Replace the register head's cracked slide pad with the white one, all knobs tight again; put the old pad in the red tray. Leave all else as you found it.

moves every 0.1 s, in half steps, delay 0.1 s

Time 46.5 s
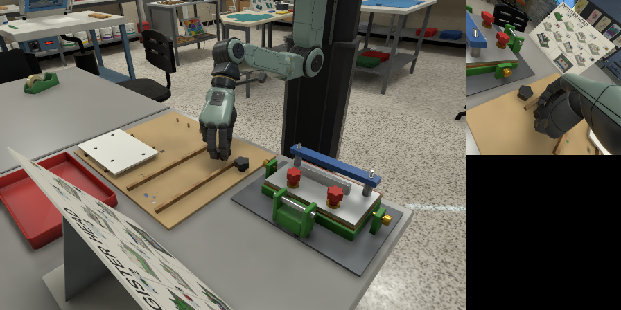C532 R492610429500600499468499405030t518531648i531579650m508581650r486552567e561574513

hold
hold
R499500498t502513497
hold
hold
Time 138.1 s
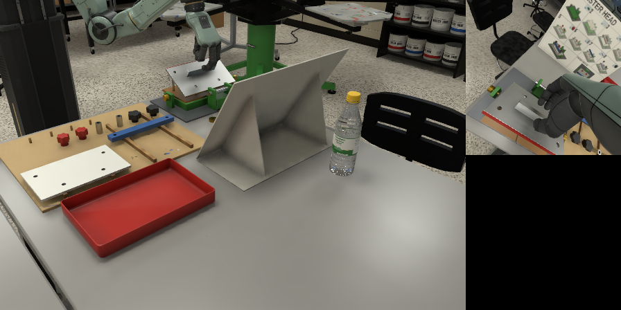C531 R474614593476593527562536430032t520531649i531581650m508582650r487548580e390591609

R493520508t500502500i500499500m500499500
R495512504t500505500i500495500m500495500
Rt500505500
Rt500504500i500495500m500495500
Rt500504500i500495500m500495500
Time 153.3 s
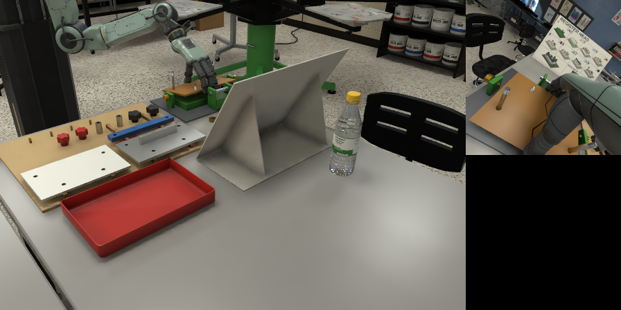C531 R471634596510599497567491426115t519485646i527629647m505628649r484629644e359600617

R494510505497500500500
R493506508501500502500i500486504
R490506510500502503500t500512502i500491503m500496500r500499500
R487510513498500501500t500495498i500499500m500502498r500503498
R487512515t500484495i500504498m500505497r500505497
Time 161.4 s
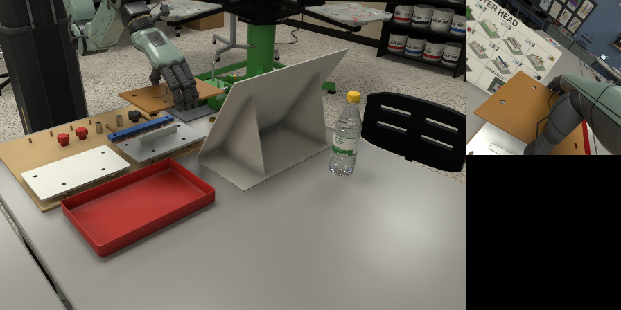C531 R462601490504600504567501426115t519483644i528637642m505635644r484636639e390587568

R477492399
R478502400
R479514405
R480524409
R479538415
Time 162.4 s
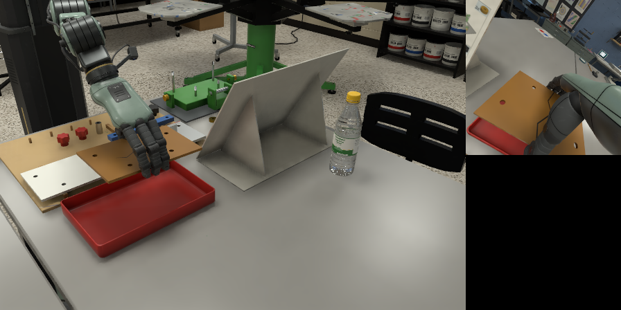C531 R451616440504600505567501426115t519483644i528637642m505635644r484637639e390563535

R496516482
hold
hold
hold
Rt501526505i500489504m500493501r500495502
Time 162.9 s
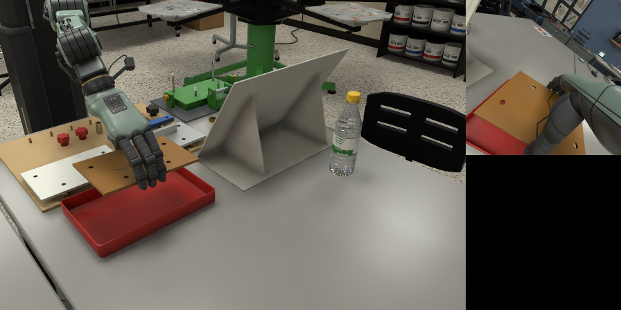C531 R450618437504600504567500426115t519483644i528637642m505635644r484637639e390561534

hold
R501504502
R501516502e500518500
R500532500e500536500
R500540500e500544500
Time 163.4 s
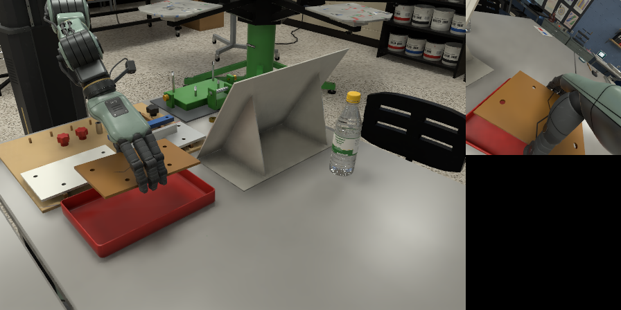C531 R450622438504600504567500426115t520483644i528637642m505635644r484636639e390563534

R500536500e500540500
R500524500e500530500
R498508501
Rt499527505i500490504
hold
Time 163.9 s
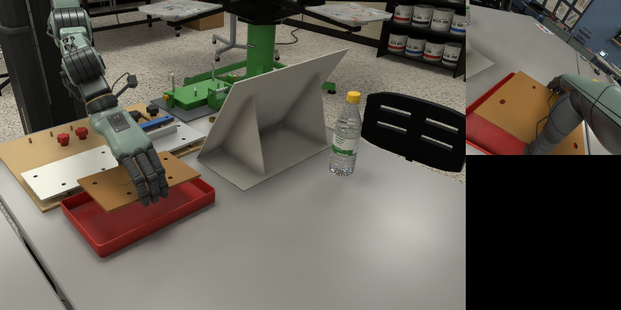C531 R450628437504600503567500426115t520483644i528637642m505635644r484636639e390572534

hold
hold
R494520499
R490542500
R493554501
R499554498
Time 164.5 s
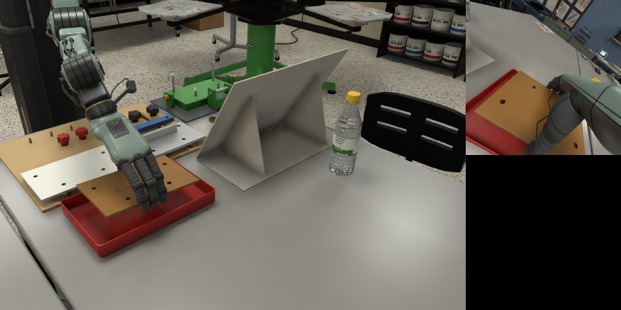C531 R449635437504600504567500426115t520483644i528638642m505635644r484637639e390571534

R500544500
R500530500
R500514500t498526505r501495502
hold
hold
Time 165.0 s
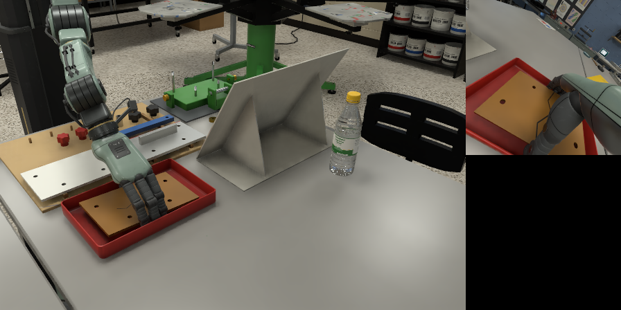C531 R449644437504600503567500426115t520484644i528638641m505636643r484637639e390570532

hold
R500502500t499513503i500494502m500496501r500497501
Rt501500500i500500501m499500500r499500500
Rt500499500i500501500m500501500r500501500
Ri500501499m500501499r500501499
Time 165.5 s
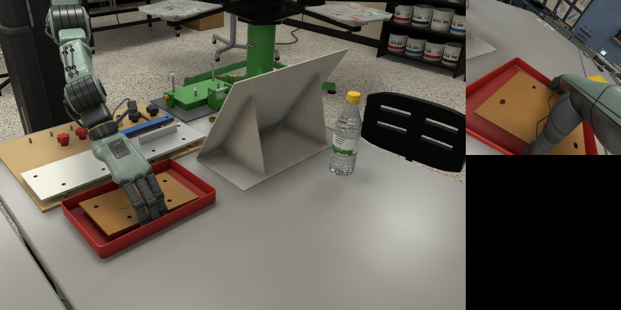C531 R449644437504600503567499426115t520482643i528639641m505636643r483637639e390570532

Rt499500500m500501499r500501499
Rt497500499i500501498m500502498r500502498
Rt498499499i500502499m500503498
Rt497499499i500501500
Rt497499499i500499501m500504499
Rm500504498
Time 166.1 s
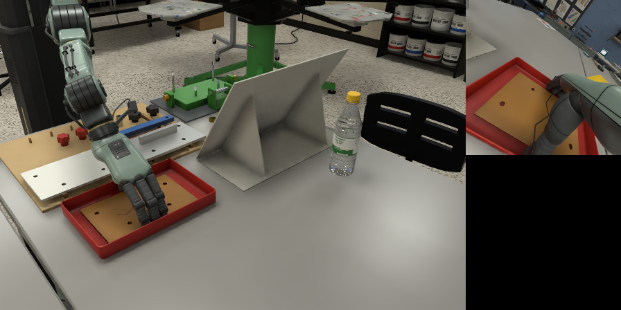C531 R449644437504600503567500426115t518481643i528641640m505637642r484640637e390570532

Rt500498498i500499500
R500496500t502497498
R500480500500500500500m500504499
R501466502t502496499
R500474503t502496499m500502499
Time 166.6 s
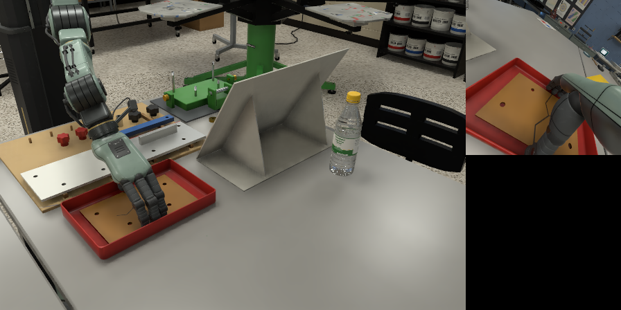C531 R449643437504600504567500426115t518482642i528639640m505640641r484640637e390570533

Rm500498501
Rm500497501
hold
R500498500t500499500
R500484500
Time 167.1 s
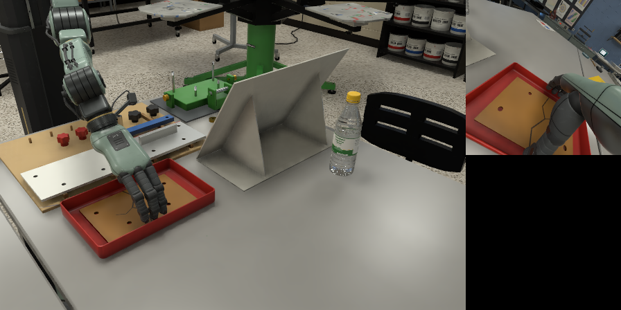C531 R449639437504600504567500426115t520479641i528639640m505639641r484640637e390571533

R500468500
R500460500t500498499
R500462500t499497499
R500476500t499496498m500501500
hold
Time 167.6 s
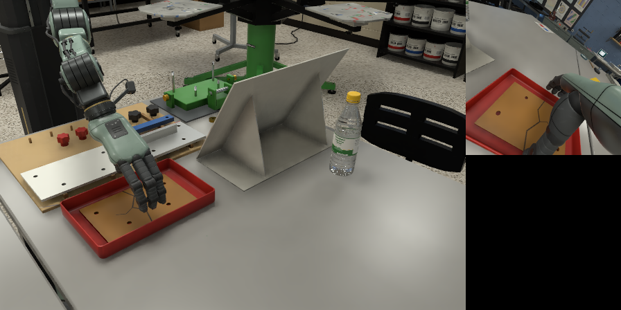C531 R449631437504600503567500426115t520477641i528639640m505639641r484640637e390572534

Rt500498499
hold
hold
Rt500499500 B493500500
B480500500
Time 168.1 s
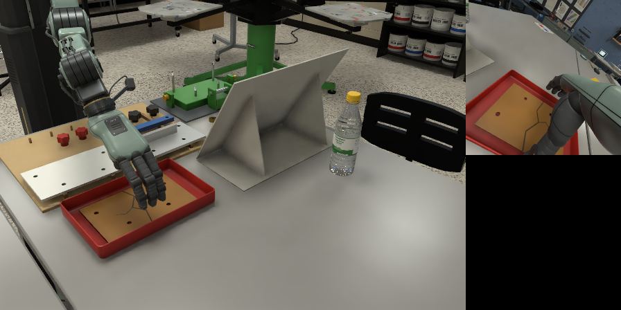C531 R449631437504600504567500426115t519474639i528639640m505640641r484640637e390572534

B466500500
B456500500
B452500500
B452500500
B456500500
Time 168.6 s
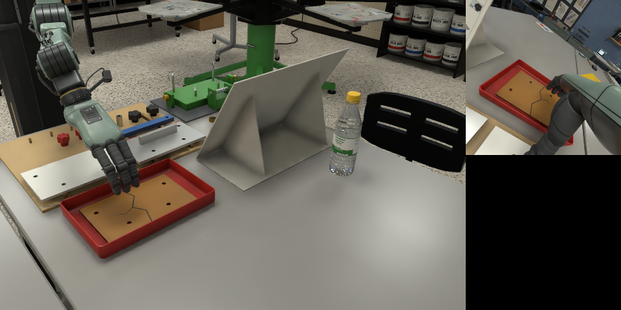C531 R431630450504600503567500426115t519473639i528639640m505640641r484640637e374572545

B465500500
B478500500
B491500500
hold
hold
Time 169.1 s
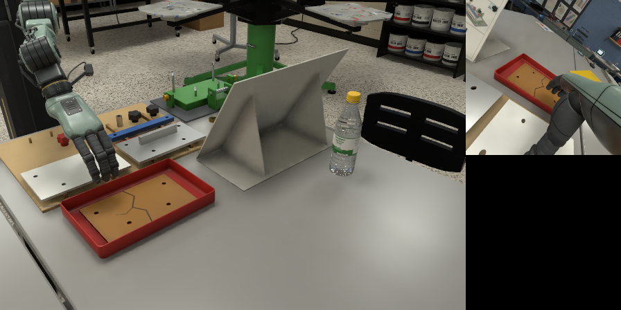C531 R420630458504600503567500426115t519473639i528639640m505640641r484640637e361572554

hold
hold
hold
hold
hold
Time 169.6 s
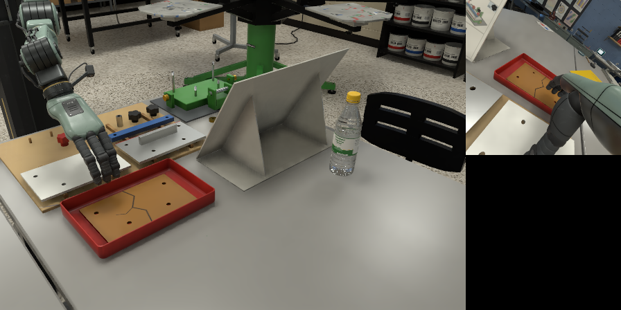C531 R420630458504600503567500426115t519473639i528639640m505640641r484640637e361572554

hold
hold
R482494509t500498498i500502498m500502498r500503498
R464490518497500500500t500497498m500503498
R448488525496498501500
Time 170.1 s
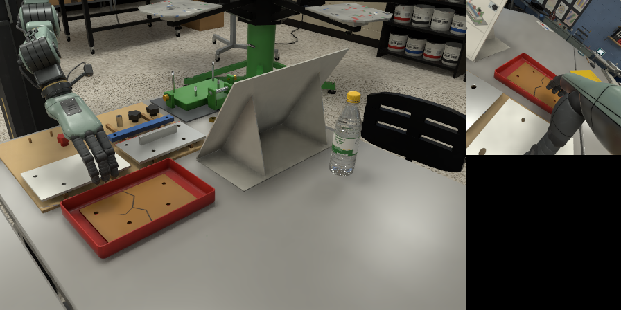C531 R417629459504600502567499426115t519471638i528641639m505642639r483642635e359576557

R442486527496498501500
R447488523497500502500
R459492519
R477496510501498502500
hold
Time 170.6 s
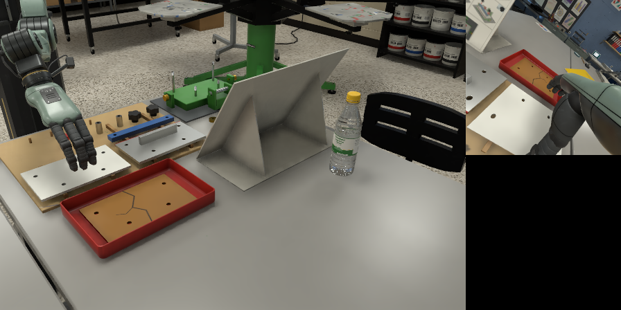C531 R405627464503600499567497426115t519470637i528641638m505643639r483643635e353585564

R500500500
hold
hold
R497520502500502500500
R494544505
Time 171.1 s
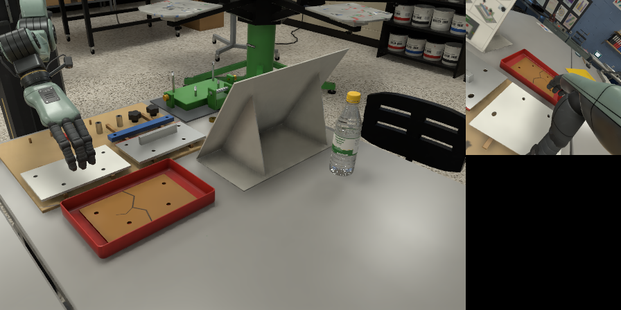C531 R404628464503600500568498426115t519470637i528641638m505643639r483643635e352586564

R495558504500502500500
R498556501
R500546500
R500532500t500502501i499500501m500498502r500498501
R500516500t500505503i499496503m500495504r500495504
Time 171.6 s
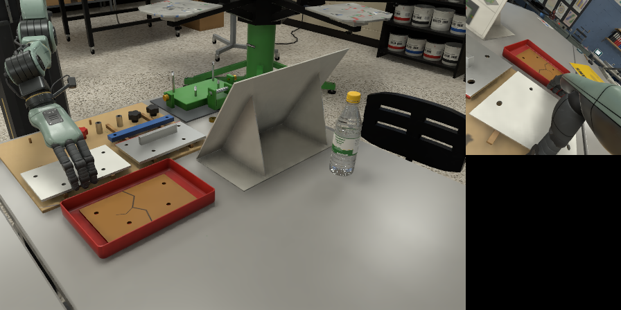C531 R404641465503600500567498426115t519470637i528641638m505643639r483643635e351587566

Rt500509506i500493506m500491506r500492506
Rt500510506i500490506m500490506r500490507
Rt500506504i500491505m500494503r500494503
Rt501499499i500497501m500499500r500497502
Rt500507501i500493502m500497500r500498501
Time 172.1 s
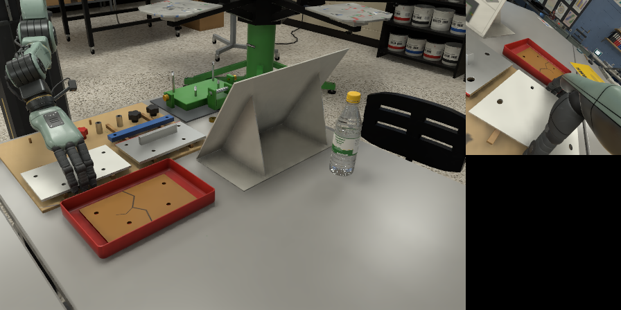C531 R404642465503600500567498426115t519476642i527634644m505634646r483633642e351587566

Rt500519504i500488503m500494500r500497501
Rt500522506i500486504m500493501r500496501
Rt499521505i500482506m500489503r500495501
Rt499523505
Rt499524505r501497501
hold
R500500500
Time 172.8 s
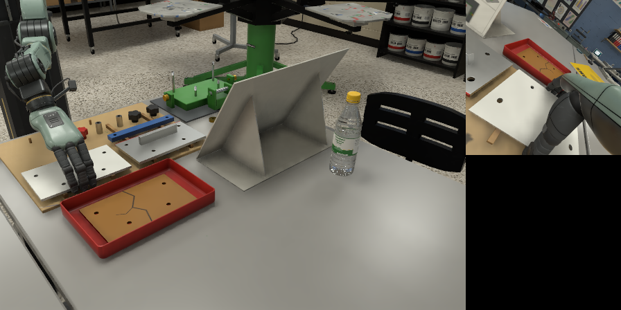C531 R404642465503600499567497426115t521480643i527633645m505633646r484633642e351587566

R500492500t497523505r500496501
R500484500
R500476500
R500474500
R500482500
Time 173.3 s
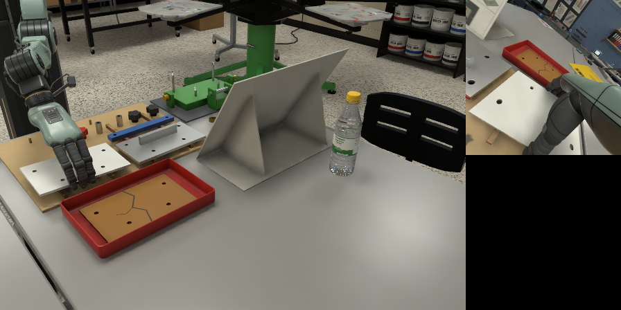C531 R404639465503600500567498426115t520479643i527633645m505633646r484633642e351587566

R500492500
hold
hold
R508488517
R517476532
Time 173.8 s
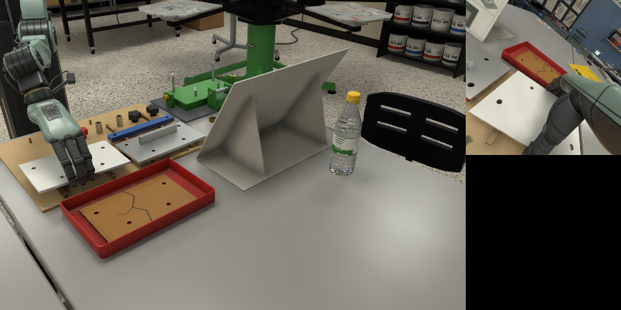C531 R404637465503600500567498426115t520479643i527633645m505633646r484633642e351587566

R525468549
R530466561t497524505m501489502
R538468575
R544472585502500499500
R549478592
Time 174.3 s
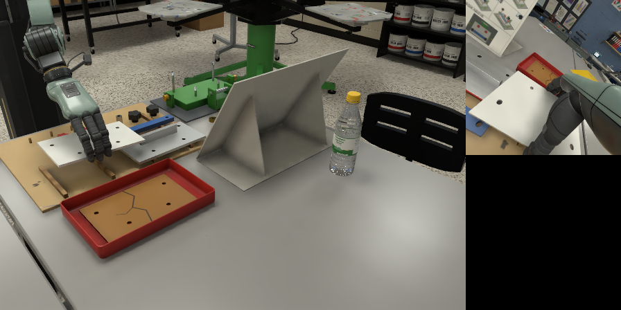C531 R412629481503600499567497426115t519479643i528633645m505633646r484633642e353594576

R549480592504500499500
R547482593
R547484593
R547486593502500499500
R550484593503500498500
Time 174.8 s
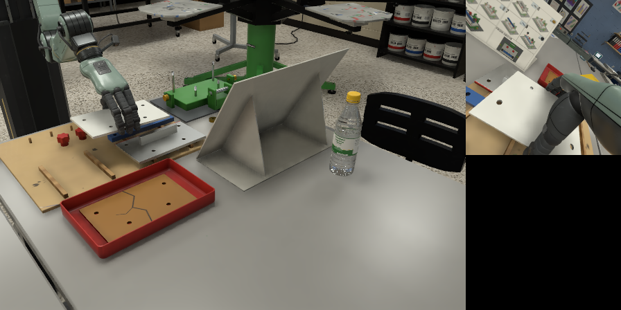C531 R425624507504600500566497425115t519479643i528633645m505633646r484633642e355601591

R548484594
R549484592
R547484590502498499500
R547484593503498498500
R547484593
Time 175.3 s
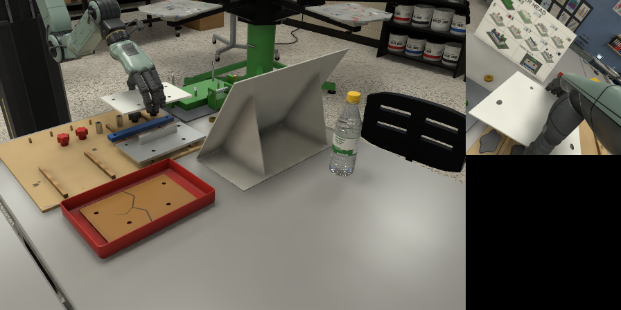C531 R438620533505600501566497425115t519479643i528633645m505633646r484633642e356605603

R549484592
R546484591502500499500
R546484591
R547484590503500498500
R546484588
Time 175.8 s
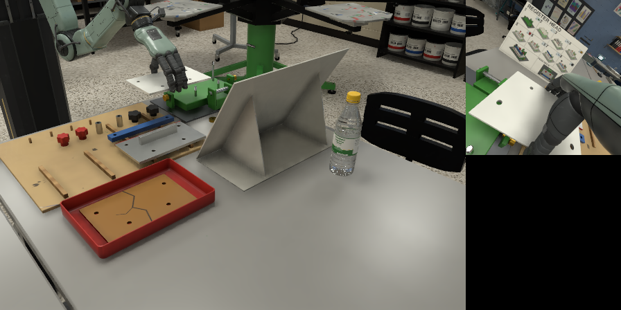C531 R452615561507600502566497425115t519479643i528633645m505633646r484633642e361606613

R540486580
R537490573
R538500572
R539508573
R537512573502498499500
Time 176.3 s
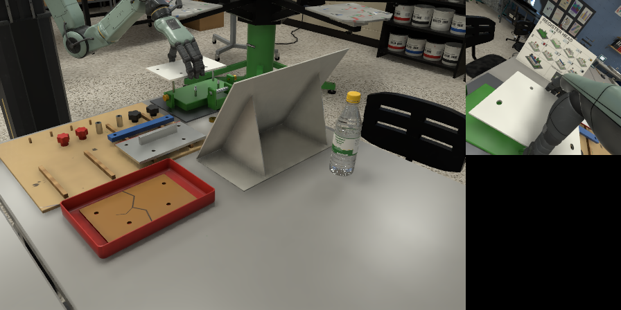C531 R462614580507600502566497425115t519479643i528633645m505633646r484633642e365605618

R534510567
R527508555
R520506542
R510504523
hold
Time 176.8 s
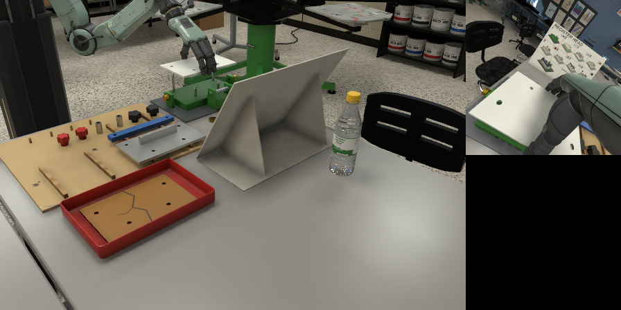C531 R470617596507600503566497425115t519479643i528633645m505633646r484633642e368604624

hold
R499498498502500499500
R500498500t499525505i499483505m501490502
hold
hold
hold
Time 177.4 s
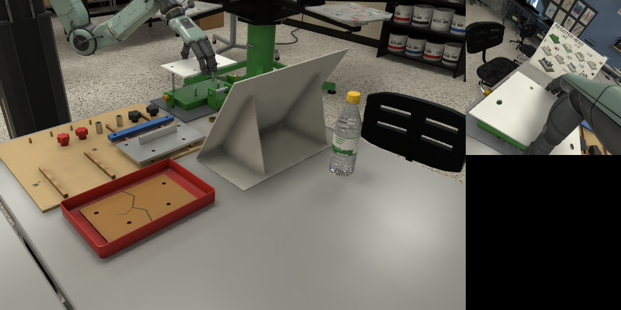C531 R470617596508600503566497425115t519480643i527633645m505633646r484633642e368604623

R499502498498500501500
R497508500
R498510501497498500500
R500508500
R500506500
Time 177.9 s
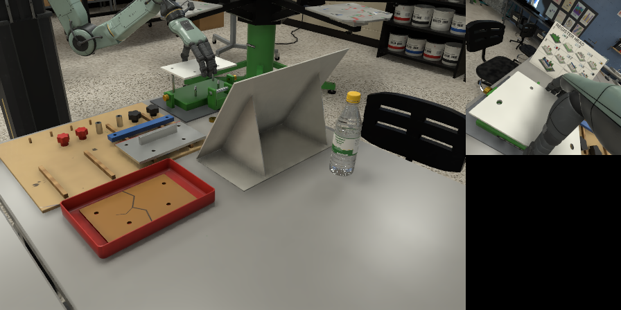C531 R470619596508600502567496426115t519480643i527633645m506633646r484633642e367604624

R500506500
R500506500
R500506500
hold
hold
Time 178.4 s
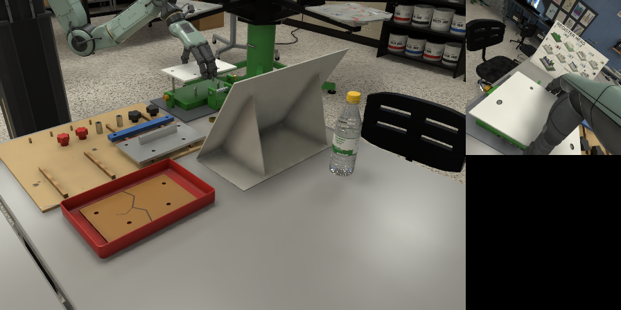C531 R470621596508600502567496426115t519480643i527633645m505633646r484633642e366605624

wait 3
R500514500
R498528501
R498536501
R500536500
R497534500
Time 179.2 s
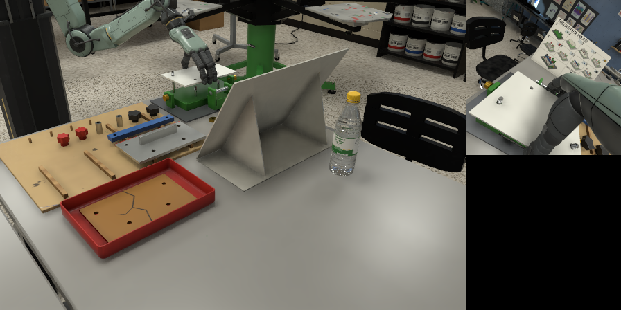C531 R470627596507600502567496426115t519480643i527633645m506633646r484633642e363606624

R497526500
R498522501495500494500
R497518502489500489500
R497514502486500488500
R497512502489500489500t500520504i499488504m500492501
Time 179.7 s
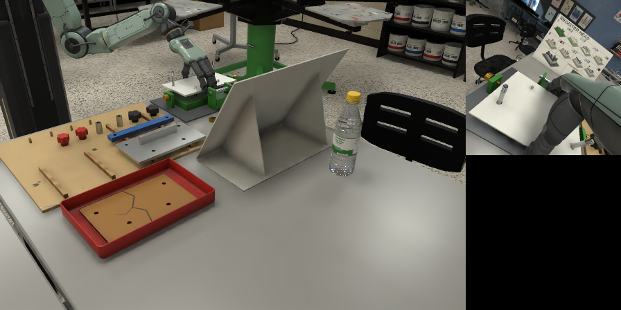C531 R470634596513599496567489426115t519480643i527633645m506633646r484633642e357608626

R498508501494500492500t500506502i500496502m500497501r500499500
Rt500499500i501500500m500501500r500501500
Rt499499499i500499500
Rt499499499i500500499m500500499r500501499
Ri500501499m500501499
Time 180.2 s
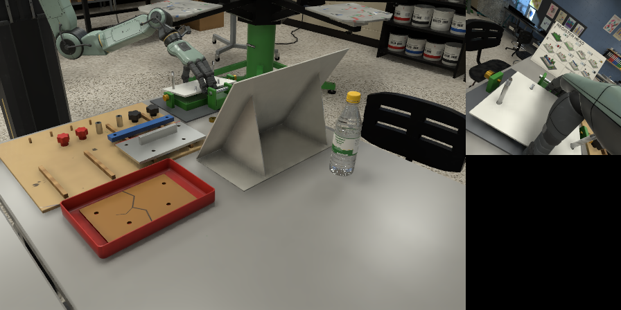C531 R470636596517598492566483427115t520478643i528635644m505635646r484635641e354609626

Rt498498498i500503498m500503497r500503497
Rt503494496i500506495m500507494r500507495
Rt501494497i500506496m500506495r500507495
Rt499496498i500504497
Rt499499499
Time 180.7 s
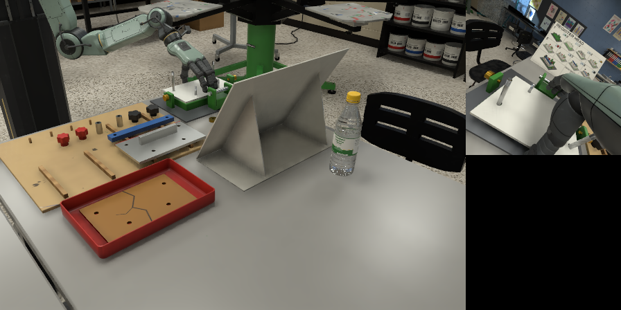C531 R470636596517598492566483427115t521472639i528640640m505641640r484641636e354609626

hold
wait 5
R500496500
R500482500
R500466500
R500452500
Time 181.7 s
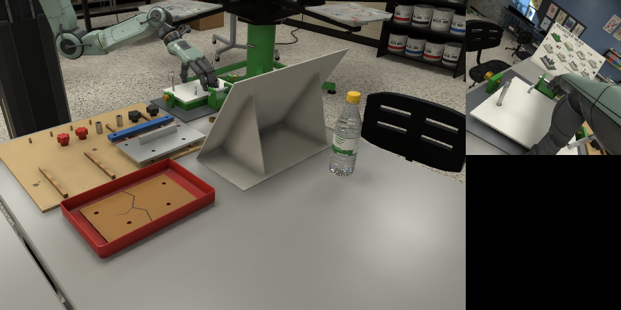C531 R470633596517598492566483427115t520471638i528642638m505642640r484643635e355608626

R500444500
R500446500
R500456500
R500474500
hold
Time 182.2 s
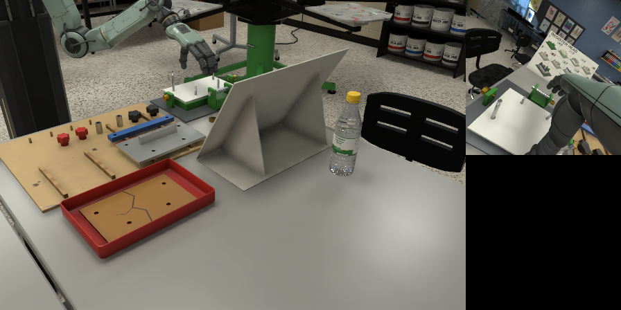C531 R470620596517598492566483427115t520471638i528642638m505642640r484643635e360607626

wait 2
Ri500499501
Rt500503503i501495504m501497502r500489504
Rt502508506i502490508m502492505r500450503
Rt501513508i502483510m502488508r501416474
Rt501512506i502488506m502488507r503426446
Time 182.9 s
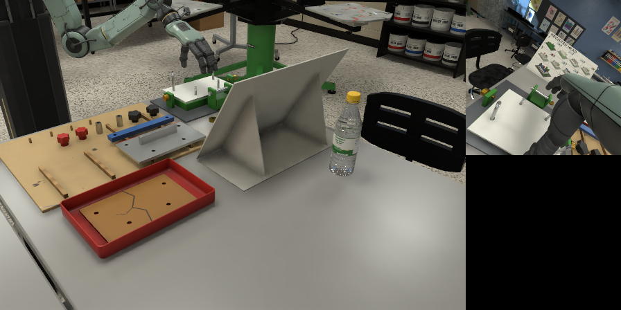C531 R470619596517598492566483427115t520474641i529637643m506638642r483622640e360607626

Rm501492505r500464451
Rt499504501r501492473
Rr501499492
Rt499500500r501500495
hold
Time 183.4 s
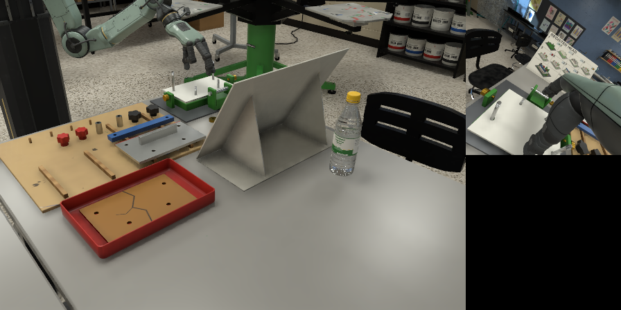C531 R470619596517598492566483427115t520487647i531621650m508626650r486548583e360607626

hold
R496500478t500509502i500499500m500497500
R489500453498500501500t500512502i500496500m500493500
R483500430t500514501i500494499m500491500
R477500412498502501500t500512500i501496498m500490500
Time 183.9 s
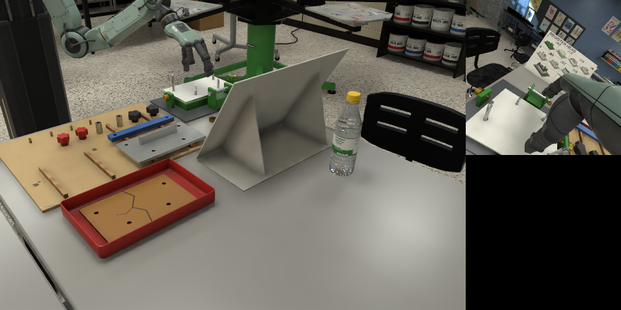C531 R468619589516598492566483427102t520497649i530615652m508621650r487549580e359607624

R473502400497502502500t500510500m500490500
R473502397496500501500t500509500i500496499m500489500
R474500396t500510500i500493500m500489500
R474500396496500501500t500510500i500490500m500489500
R474502396t500509500i500489500m500490500
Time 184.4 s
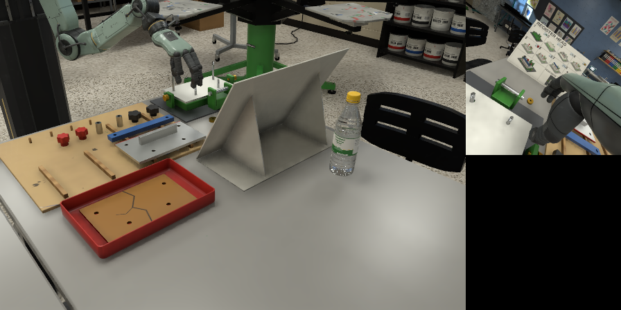C531 R462620564515598490566482427076t520512649i531608650m508605650r487549580e358607617

R474502396497502502500t500509500i500489500m500490500
R473500397497502502500t500508500i500490500m500490500
R473500397496500501500t500507500i500490500m500489500
R473502397496500501500t500502500i500495500m500495500
R474500398496502501500t500503500i500495500m500496500
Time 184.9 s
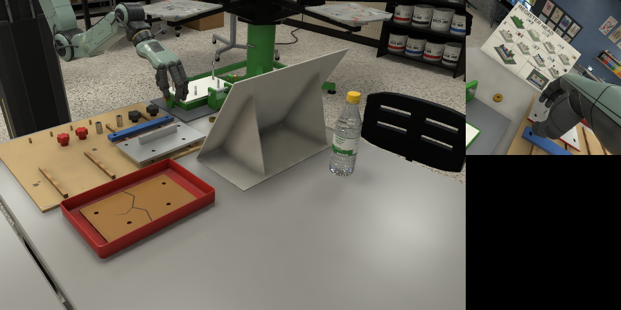C531 R455620535513598488567482428045t520525649i531590650m508588650r487549580e360605607

R476500407t500502499m500498499
R480500419t500511498i499494499m500493498r500500497
R484500437t499500500i500499500m500499500r500500499
R487500454t500507499i500496500m500497500r500500499
R493500475t500495501i500501500m500503501r500500502
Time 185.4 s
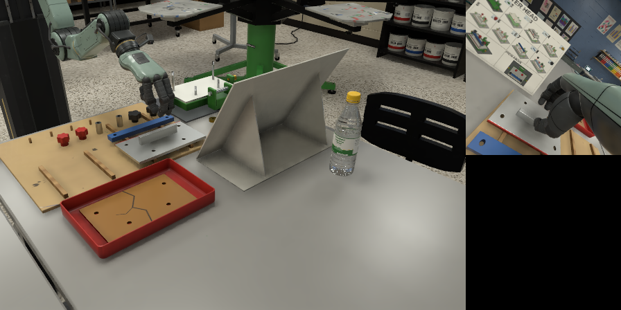C531 R448621509513598487566481428032t519532648i530584650m508582649r487549578e362600594

hold
Rr500500501
hold
hold
hold
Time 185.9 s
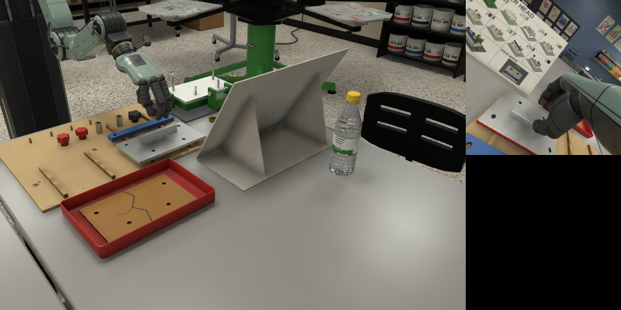C531 R448621507513598486566481428037t520528649i530584650m508584650r487549580e362600594

R500520500
R500540500498498501500
R500550500
R500550500
R500540500
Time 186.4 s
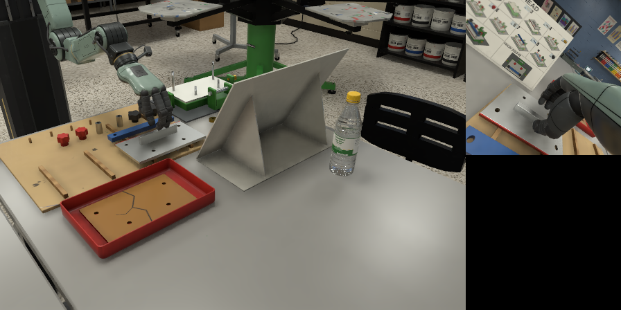C531 R448631507512598486567481428037t520528649i530584650m508584650r487549580e361601595

R500528500t500503500m500498500
R500514500t500506500i500496500m500495500
Rt500506500
Rt500505500i500496500m500495500
Rt500504500i500496500m500495500
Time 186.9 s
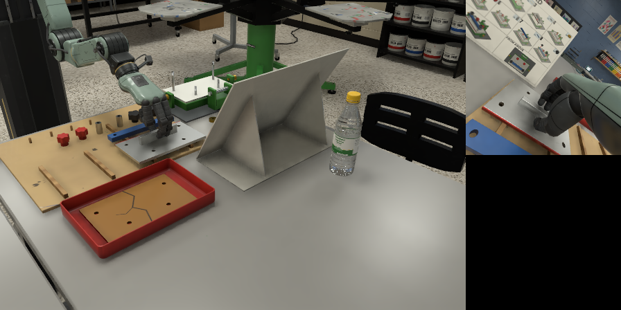C531 R448634507512598485567481428027t520534649i530581650m508579650r487549580e360601596

Rt500504500i500496500m500495500
Rt500504500i500496500m500495500
Rt500504500i500496500m500495500
Rt500505500i500496500m500495500
Rt500505500i500496500m500498500
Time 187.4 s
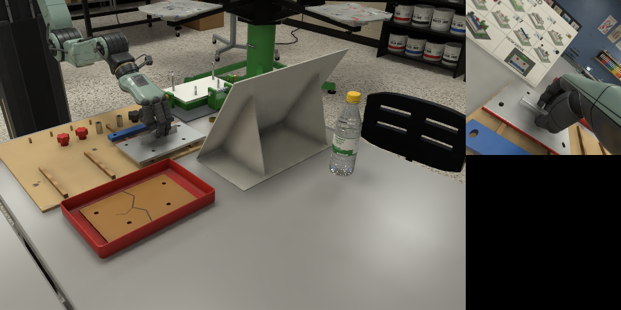C531 R448634507513598485567481428014t520540649i530575650m508572650r487549580e360601596

Rt499505500i500496501m500500499
Rt499500499i500496500
Rt500502499i500499499m500499499
Rt501515495i499493497m500492497r500500498
Rt503528489i498487495m499486494r500500496
